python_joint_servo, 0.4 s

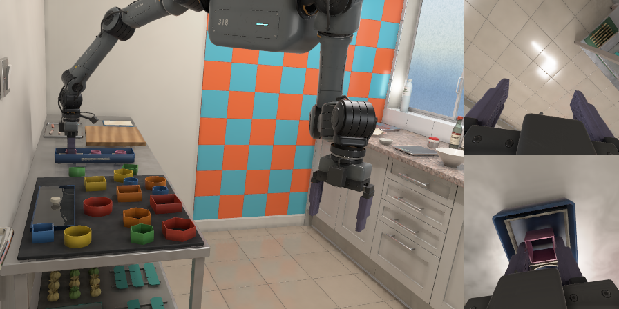R joints 10 74 -78 47 -24 24 109, 139 -755 42, 0 0 -100, -55 -84 0, 39. L joints -16 -5 29 122 14 -106 -43, 273 421 190, 0 0 -100, 0 -100 0, 94. Torso joints 669. Base. Camera 1080 726 524, -78 -57 -26, -61 79 9
right.servo_j([0.178, 1.299, -1.359, 0.822, -0.422, 0.422, 1.904])
right.gripper.move(0.039)
left.servo_j([-0.280, -0.081, 0.514, 2.133, 0.243, -1.859, -0.749])
left.gripper.move(0.094)
torso.move(0.669)
base.move(0.000, 0.000, 0.000)

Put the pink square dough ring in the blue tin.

right.servo_j([0.182, 1.287, -1.361, 0.808, -0.426, 0.421, 1.900])
right.gripper.move(0.036)
